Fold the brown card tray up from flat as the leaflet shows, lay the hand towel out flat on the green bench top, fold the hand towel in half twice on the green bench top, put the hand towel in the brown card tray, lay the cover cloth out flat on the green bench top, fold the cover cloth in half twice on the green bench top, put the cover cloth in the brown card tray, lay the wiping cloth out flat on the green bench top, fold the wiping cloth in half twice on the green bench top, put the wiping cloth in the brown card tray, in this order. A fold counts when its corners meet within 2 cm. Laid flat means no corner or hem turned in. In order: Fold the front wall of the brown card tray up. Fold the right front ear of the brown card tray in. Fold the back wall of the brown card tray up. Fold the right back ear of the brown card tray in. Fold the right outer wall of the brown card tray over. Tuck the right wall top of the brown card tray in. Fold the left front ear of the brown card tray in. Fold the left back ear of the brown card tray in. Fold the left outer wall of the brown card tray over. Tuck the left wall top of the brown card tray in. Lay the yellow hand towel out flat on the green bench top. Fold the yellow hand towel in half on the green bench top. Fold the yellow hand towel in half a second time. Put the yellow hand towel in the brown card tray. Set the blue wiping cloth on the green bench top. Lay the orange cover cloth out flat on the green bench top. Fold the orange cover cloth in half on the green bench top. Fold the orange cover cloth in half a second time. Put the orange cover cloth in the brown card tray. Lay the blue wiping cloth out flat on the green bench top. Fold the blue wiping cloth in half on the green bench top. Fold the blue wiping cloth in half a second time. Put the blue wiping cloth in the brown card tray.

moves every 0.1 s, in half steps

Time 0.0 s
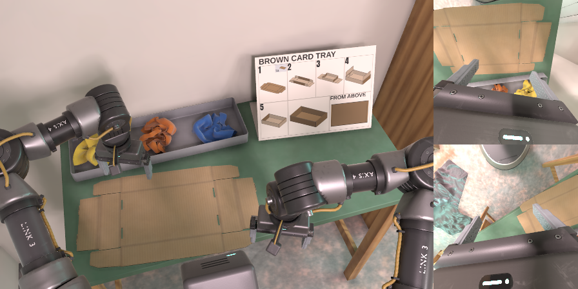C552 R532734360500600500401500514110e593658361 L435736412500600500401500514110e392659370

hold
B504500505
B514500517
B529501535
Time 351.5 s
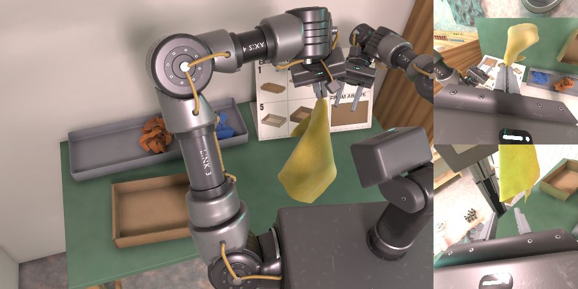C552 R588723457466548419408499539037e631675432 L559676426528595516404529497003e482613383

R500496503503494500500e506514502
hold
hold
hold
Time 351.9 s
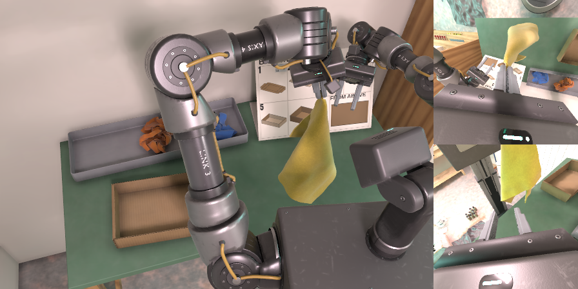C552 R588723458469549419406499535037e632677432 L558676426528595516404529497003e482613383

hold
hold
hold
hold
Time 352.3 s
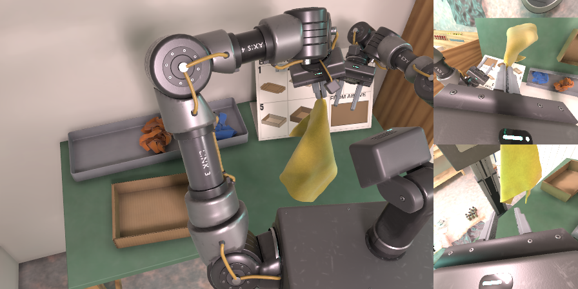C552 R587723458469549419407499535037e632677432 L558676426528595516404529497003e482613383

hold
hold
hold
hold
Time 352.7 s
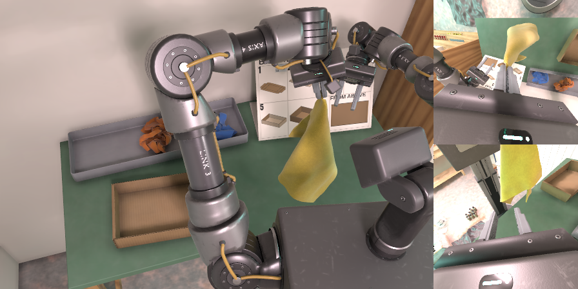C552 R588723458469549419407499536037e632677432 L558676426528595516404529497003e482613383

hold
hold
hold
hold
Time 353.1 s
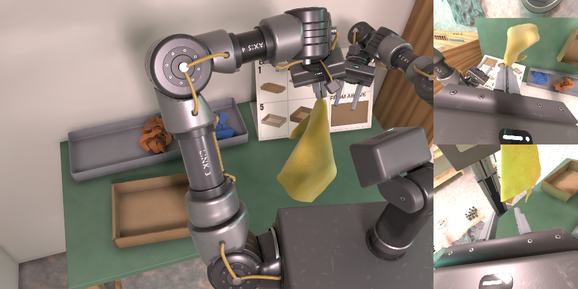C552 R588723458469549419407499536037e632677432 L558676426528595516404529497003e482613383

hold
hold
hold
hold
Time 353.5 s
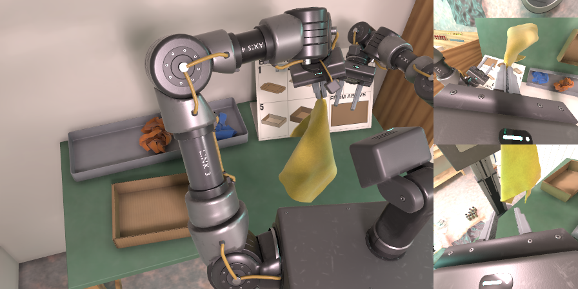C552 R588723458469549419407499536037e632677432 L558676426528595516404529497003e482613383

hold
hold
hold
hold
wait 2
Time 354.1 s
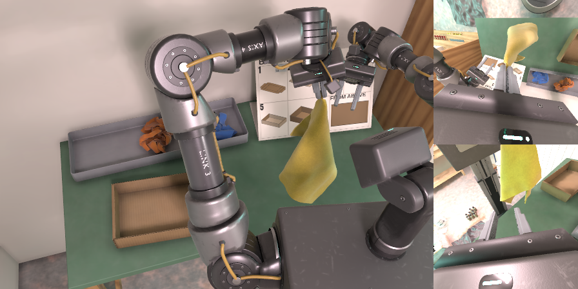C552 R588723458469549419407499536037e632677432 L558676426528595516404529497003e482613383

hold
hold
hold
hold
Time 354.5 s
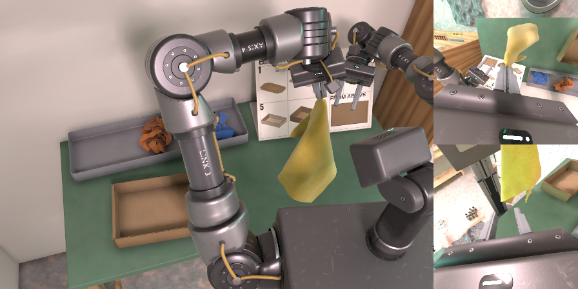C552 R588723458469549419407499536037e632677432 L558676426528595516404529497003e482613383

hold
R494506498497502500500e506514502
R488514495493504502500
R485522493492506503500
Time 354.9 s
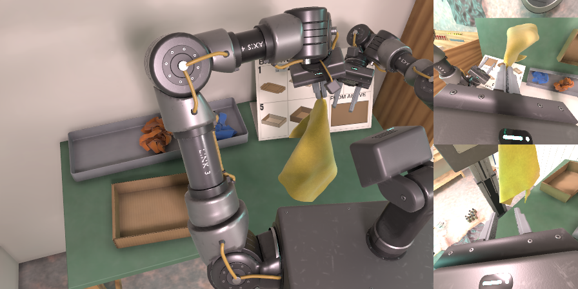C552 R586724457467546418407500537037e632679432 L558676426528595516404529497003e482612383

R484524491490508505500
R481526491492512506500
R478532492491514508500 L500498500
R478536492489516506500
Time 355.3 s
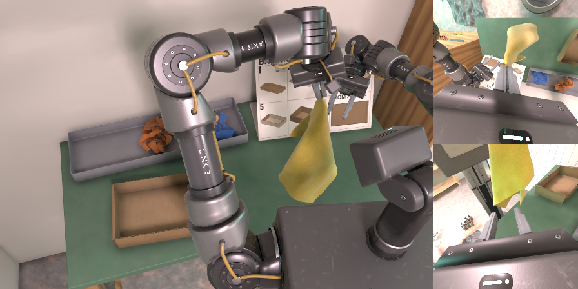C552 R582730456459539418410498544037e635684433 L558676426528595516404529497003e482612383

R475540492486518507500
R474542493485518508500
R473542492486516509500
R475540492488516508500
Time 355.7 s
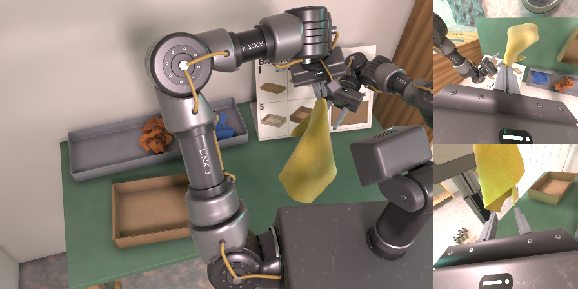C552 R577739454447529420416498555037e637694432 L558676427528595516404529497003e482612383

R475536492488514508500
R478532494489512506500
R480526496490510505500
R487518497492508503500
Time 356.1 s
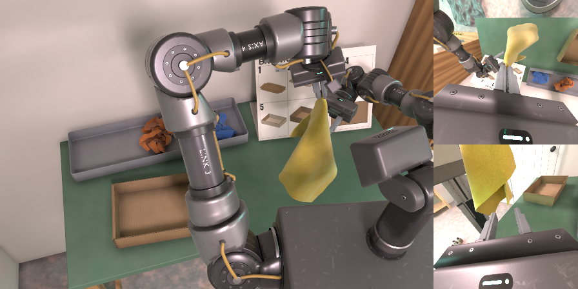C552 R573745453440521423421500561037e638702432 L558676427528595516404529497003e482612383

R490516496492506503500
hold
hold
R500498500
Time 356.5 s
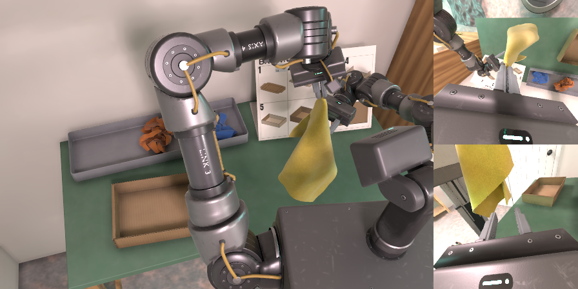C552 R572746453438518424422500563037e638705431 L558676427528595516404529497003e482612383

hold
hold
R495502493499504502503
R491504489497506503500
R489506482495510506496
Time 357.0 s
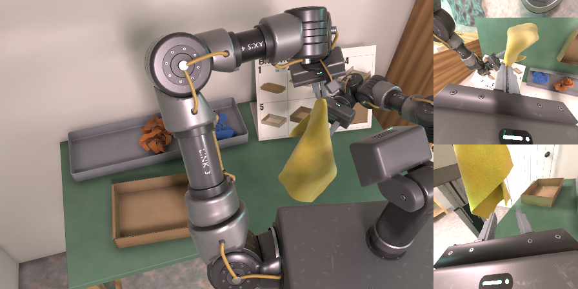C552 R570747451436516425424500565040e640705431 L558676427528595516404529497003e482612383

R487506478495512506494
R481508473492512506500
R477508469492512506500
R472508465492512506500
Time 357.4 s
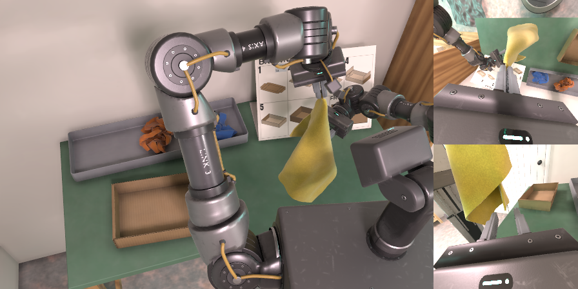C552 R566749446429509430430500571034e647708430 L558676427528595516404529497003e482612383

R471504464495512506500
R471500467496510505500
R471498469496508505503
R470500474
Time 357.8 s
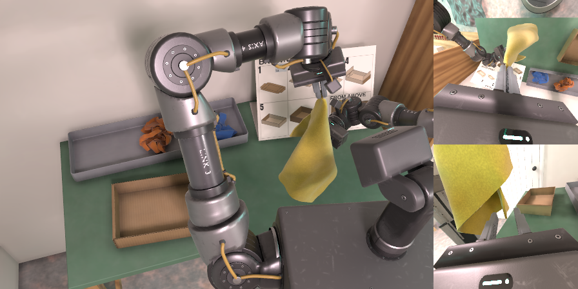C552 R561749440425505434434500575035e653712428 L558676426528595516404529497003e482612383

R473500479499504502500
R478500483500502500495
R485500487500502500500
R492498491
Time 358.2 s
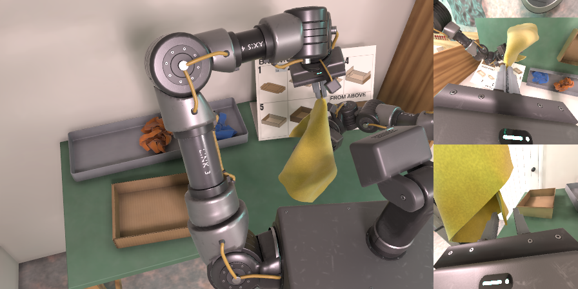C552 R556749436424504436436500576032e653713427 L558676427528595516404529497003e482612383

hold
hold
R500500500500500500488
hold
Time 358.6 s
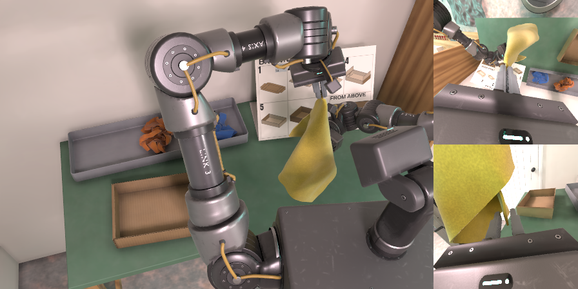C552 R556749435424504436436500577020e653713427 L558676427528595516404529497003e482612383

R500500500500500500489
hold
R500500500500500500495
hold
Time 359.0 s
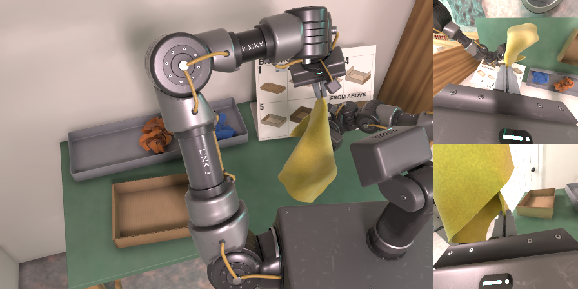C552 R556749435424504436436500577003e653713427 L558676427528595516404529497003e482612383

hold
hold
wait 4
R502494510504500498500 L500504494
R504488522508498497500 L499508489
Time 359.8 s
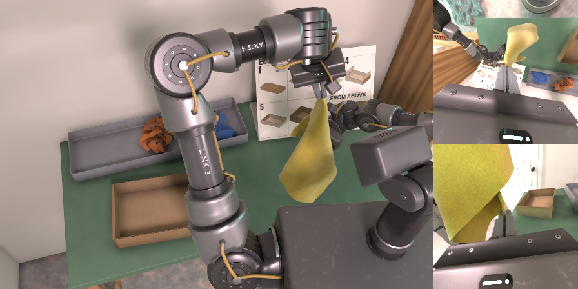C552 R556749436424505436436500577003e653713428 L558677426528595516404529497003e482612383

R505486528510496495500 L496510486501500498500
R505486528510496495500 L495510485501498498500
R505486528510496495500 L495510485
R509484529511496494500 L496510483498498499500
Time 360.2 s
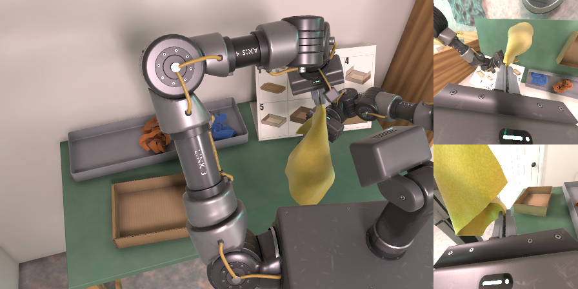C552 R557745443426513434433497575003e650707430 L558679423528594517405530496003e479613383

R511484530511496494500 L498512485
R508482533512494492500 L498512485
R508482533512494492500 L496514483
R510480535512494489500 L492514482500498497500
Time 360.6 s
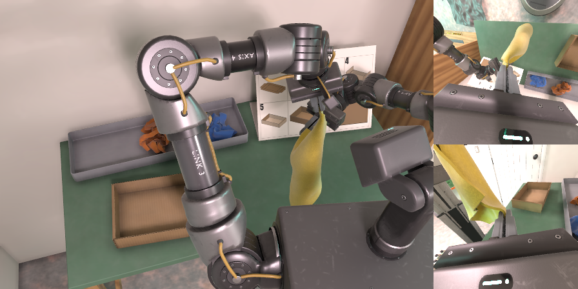C552 R560742449429522433431495572003e645700431 L557682420529594517405530495003e477614383

R512478535512494489500 L492516482
R512476535513494488500 L493514483500498497500
R512476535513494488500 L493516483498498499500
R515474534512494486500 L492518485498498499500
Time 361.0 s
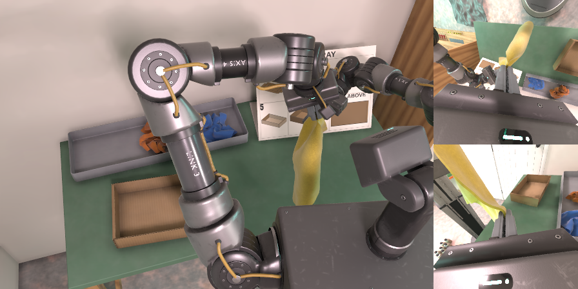C552 R562737457434534433428495569003e639692432 L555685417530594517405532493003e474615383

R518472531512494484500 L486520488498498499500
R519472530512494484500 L482520490500496497500
R520468526513494482500 L480520493500496497500
R521466521513494482500 L481520494498498496500
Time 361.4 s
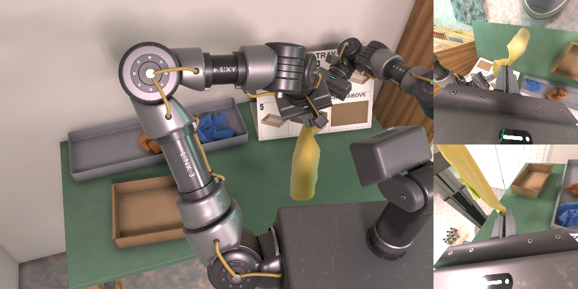C552 R566731463441547434425498566003e633684433 L552689415531593517406533491003e470618384

R527464515514496481500 L479520497498498496500
R532464509514498481500 L475522502498496496500e469518497
R536462505516502479500 L472522505497496495500
R537458500517506478500 L471522506497496495500
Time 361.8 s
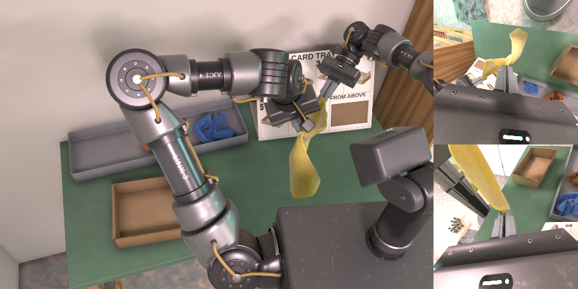C552 R573724465449561440425502566003e634672431 L547694415534593516408536488003e463622384

R536454495521512476500 L468520509497496495500
R536456489524518476500 L467522514495496496500
R534458485524522478500 L468520515495496496500
R532460485524522478500 L467518516497496495500
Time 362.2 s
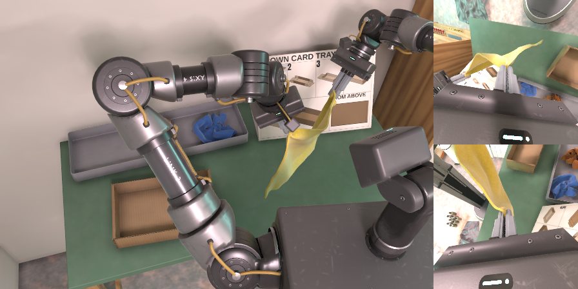C552 R579715462453577457434501575003e642650424 L540698418536592514409539484003e456627385

R530466484521522479500e529420454 L469516518495498493500
R526472483518524479500 L469516518495498493500
R523480480514524481500 L471514518494496495500
R520484480511522481500e522458469 L476512516495496496500
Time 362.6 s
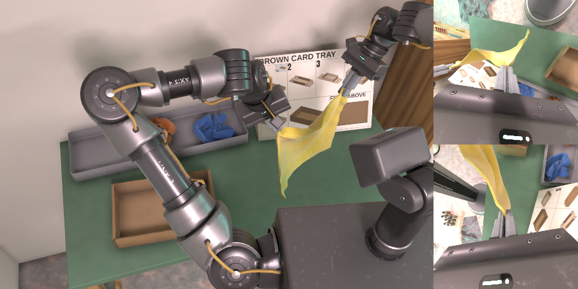C552 R584710459459588475448500585003e648635415 L534701422540591512411542481003e450633385

R521486476510520482500 L478512516495498496500
R519488475509520484500e527478478 L480512517497498495500
R518490473507522485500e530486481 L480510517497498495500
R515492473507522485500 L483508517
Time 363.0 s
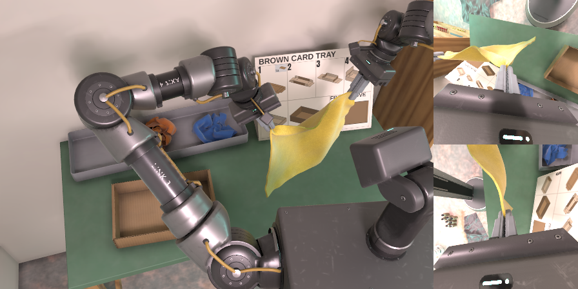C552 R588708454466593486461499592003e653631411 L530703425543590510413544479003e446637385

R514494472506520487500e521486482 L484508518497500497500
R512494474508520488500 L484508518495498496500
R512494474506518490500 L483506517495498496500
R510494474505518491500 L486504517
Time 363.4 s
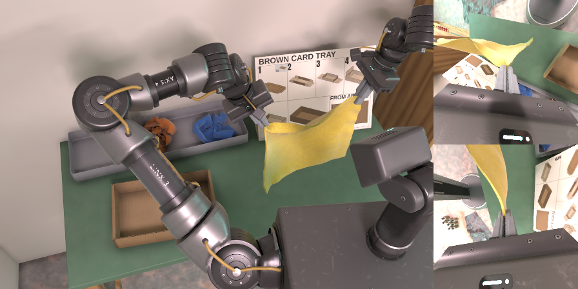C552 R591707448472596495473497596003e657627407 L527705429545589508414545477003e444640385

R508496475504518493500 L487504515497500497500
R508498475504518493500 L490504515497500497500
R510498477502516494500 L490504515497500497500
R508500478501514493500 L491502513497500497500e500500500
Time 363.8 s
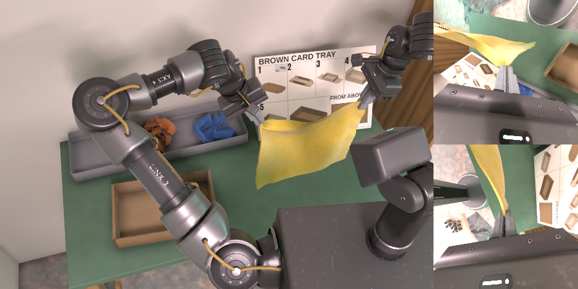C552 R593707444476597500484496599003e659625404 L524706432546589506414546476003e443642386

R507498480501514493500 L492502512
R504498480502514494500 L492500512497498497500
R504498480503512497500 L494502510e504488495
R507498482501510496500 L494502510e511476488
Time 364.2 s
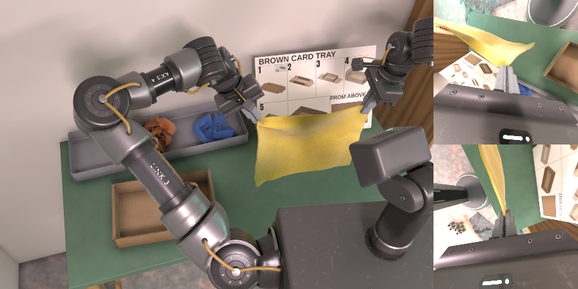C552 R593706440480598503493495600003e660623401 L523706434547588505415547475003e444641386

R506498490500508497500 L496500507500500497500
hold
hold
hold
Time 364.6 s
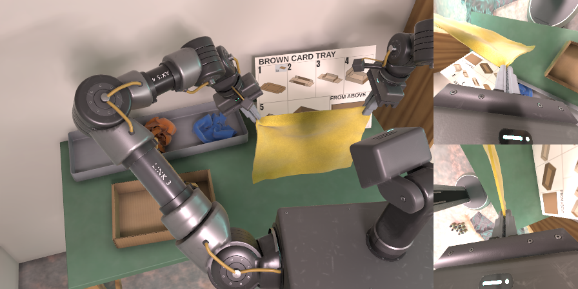C552 R594706439481598504495495600003e660622401 L522706435548588504416548475003e444639384

hold
hold
hold
hold
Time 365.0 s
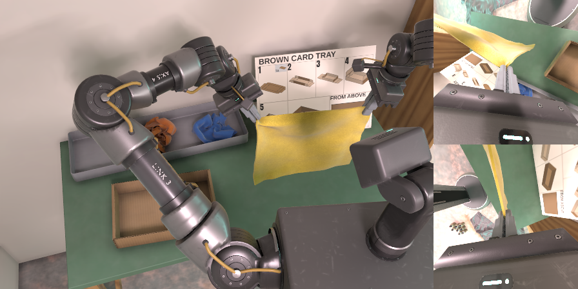C552 R594706439481598504495495600003e660622401 L522706435548588504416548475003e444639384

hold
L500500500
hold
hold
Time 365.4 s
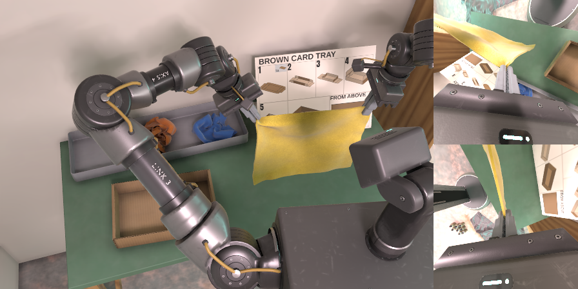C552 R594706439481598504495495600003e660622401 L522706435548588504416548475003e444639384

hold
hold
hold
hold
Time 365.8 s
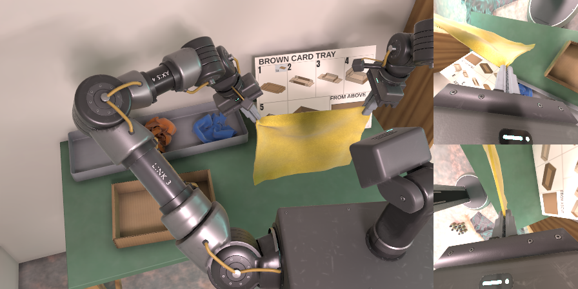C552 R594706439481598504495495600003e660622401 L522706435548588504416548475003e444639384

hold
hold
hold
hold
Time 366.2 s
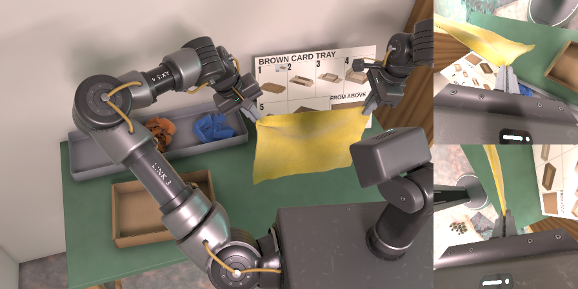C552 R594706439481598504495495600003e660622401 L522706435548588504416548475003e444639384

hold
hold
hold
hold
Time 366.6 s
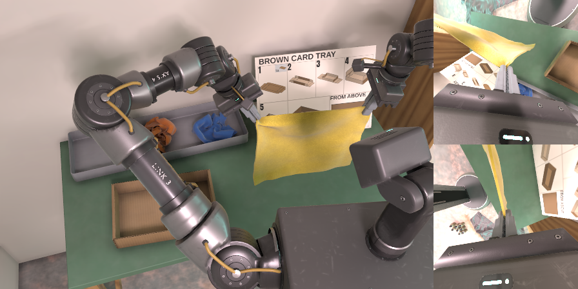C552 R594706439481598504495495600003e660622401 L522706435548588504416548475003e444639384

hold
hold
hold
hold
hold
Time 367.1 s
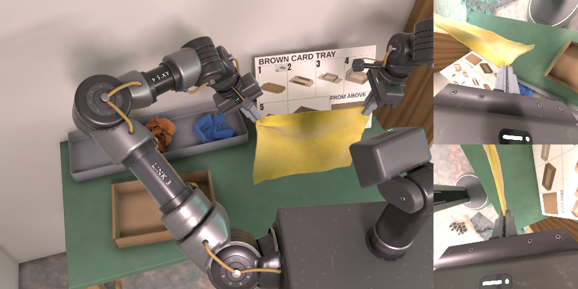C552 R594706439481598504495495600003e660622401 L522706435548588504416548475003e444639384

R505502491 L506502487497498500500
R510504482498498499500 L512504474496494502500e501490496
R514506478496498499500 L515504465493494502500
R515506476496498499500 L516504463493494502500
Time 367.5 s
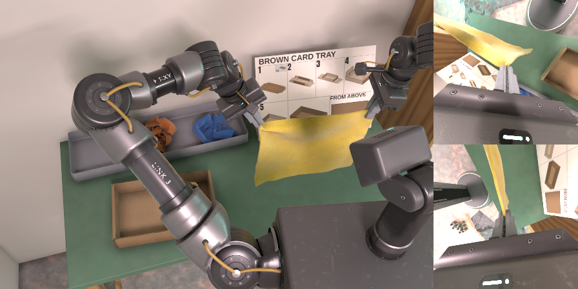C552 R596707436482598502494497600003e662622400 L524707431547588503416546472003e444638384

R516510479496498499500 L516508463493492502500
R516510479495496496500 L519510463493492502500
R515514476494496498500 L517512462492492501500
R515516473494496498500 L517516459489492501500
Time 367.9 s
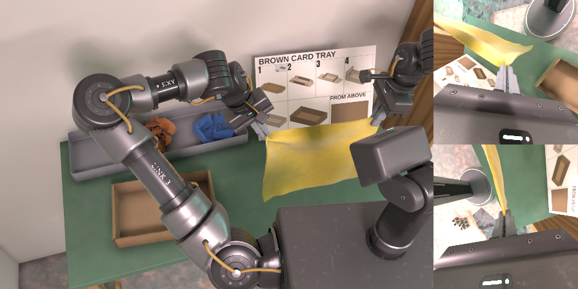C552 R599710431483599498492500600003e664623400 L528710422546589501417543464003e444638384

R516518472494494498500 L518518455489492501500
R518520470493494496500 L519520453489492504500
R519524469493494496500 L519524450489492504500
R519528466493494496500 L518528449486492504500e513498509
